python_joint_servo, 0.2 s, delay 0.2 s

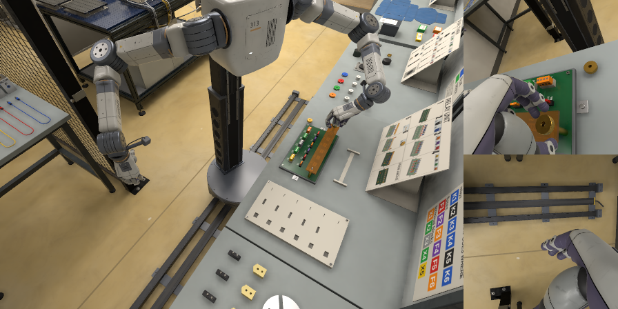R joints 107 134 -129 102 71 -75 -4, 62 -582 102, -66 24 -71, 67 -24 -70, 96, tips 15 -12 123, 21 106 124, 4 106 125, -13 107 122, -28 104 102. L joints 52 56 -80 93 106 -75 -103, 398 253 85, -1 1 -100, 65 76 0, 36, tips 15 -21 124, 24 -72 125, 6 -72 126, -10 -41 61, -22 -39 55. Torso joints 819. Base. Camera 786 -628 910, -51 37 -78, 60 80 -2
right.servo_j([1.869, 2.346, -2.245, 1.781, 1.242, -1.317, -0.078])
right.gripper.move(0.096)
right.move_thumb(0.015, -0.012, 0.123)
right.move_index(0.021, 0.106, 0.124)
right.move_middle(0.004, 0.106, 0.125)
right.move_ring(-0.013, 0.107, 0.122)
right.move_little(-0.028, 0.104, 0.102)
left.servo_j([0.913, 0.978, -1.394, 1.627, 1.846, -1.314, -1.796])
left.gripper.move(0.036)
left.move_thumb(0.015, -0.021, 0.124)
left.move_index(0.024, -0.072, 0.125)
left.move_middle(0.006, -0.072, 0.126)
left.move_ring(-0.010, -0.041, 0.061)
left.move_little(-0.022, -0.039, 0.055)
torso.move(0.819)
base.move(0.000, 0.000, 0.000)

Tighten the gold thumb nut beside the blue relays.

right.servo_j([1.870, 2.344, -2.247, 1.780, 1.242, -1.317, -0.078])
left.servo_j([0.761, 1.214, -1.361, 1.875, 1.730, -0.693, -1.048])
left.gripper.move(0.037)
left.move_middle(0.007, -0.072, 0.125)
left.move_ring(-0.010, -0.040, 0.066)
left.move_little(-0.021, -0.039, 0.058)
